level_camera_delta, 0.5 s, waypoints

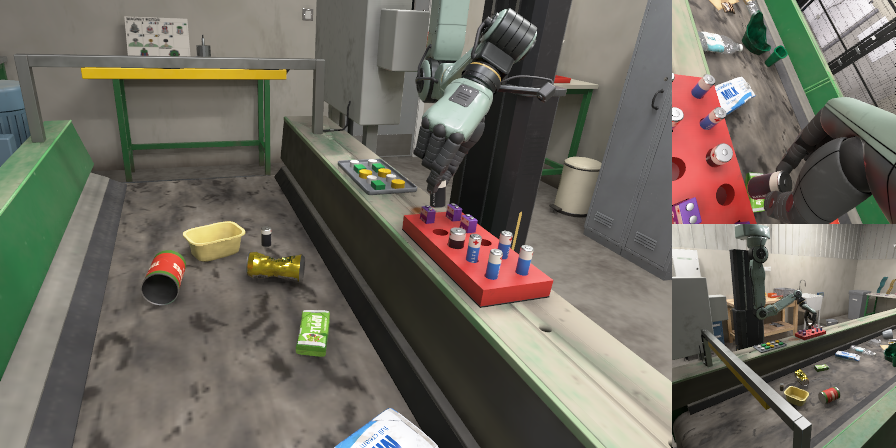R 186 265 781, -19 97 13, -60 -1 -80, 9, tips 20 36 148, 21 75 150, 8 54 76, -13 51 67. Base. Camera 590, 2 41 91, 100 -5 0

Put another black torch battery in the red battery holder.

R513528498501492500491t502519494i503481494m500500500r500500501 B500500500
